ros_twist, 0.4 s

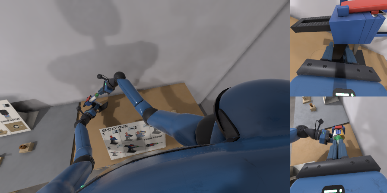R 658 99 280, 25 73 -64, 96 -28 5, 8. L 682 194 100, 80 -45 -40, -28 -86 42, 34. Base. Camera 98 -27 903, 52 -22 -82, -39 -92 0

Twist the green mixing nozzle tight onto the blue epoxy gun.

right_twist: {linear: {x: -0.001, y: -0.005, z: 0.005}, angular: {x: 0.00, y: 0.00, z: 0.00}}
right_gripper: {position: 0.005}
left_twist: {linear: {x: 0.000, y: 0.000, z: 0.000}, angular: {x: 0.00, y: 0.00, z: 0.00}}
left_gripper: {position: 0.001}
cmd_vel: {linear: {x: 0.000, y: 0.000}, angular: {z: 0.000}}
